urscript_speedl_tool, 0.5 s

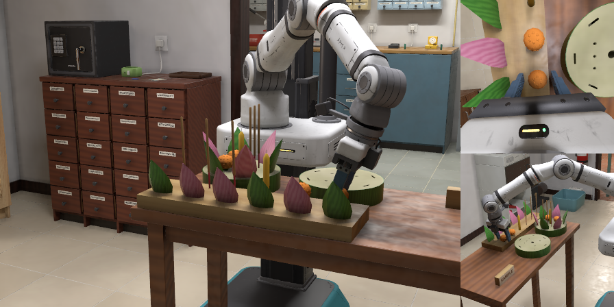R 203 338 1071, -29 95 14, 44 0 90, 56. Base. Camera 388, 0 23 97, 100 1 0

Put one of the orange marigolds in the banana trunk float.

speedl(in_tool([0.000, 0.001, -0.001, 0.00, 0.00, 0.00]), a=5)
rq_move(179)
set_base([0.000, 0.000, 0.000])
